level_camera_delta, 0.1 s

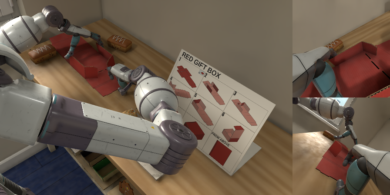R -142 918 1070, -25 91 32, -55 -41 73, 30, tips 24 23 135, 24 93 136, 8 54 93. L -312 887 1284, 7 99 -13, -79 -3 -61, 119, tips 23 44 130, 30 -149 139, 6 -149 142. Base. Camera 938, 0 68 73, 100 0 0

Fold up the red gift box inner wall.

R500501501500500500501t500500500i500500500m500500500 L498507504499500496500t498494505i499502502m500504501 B500500500
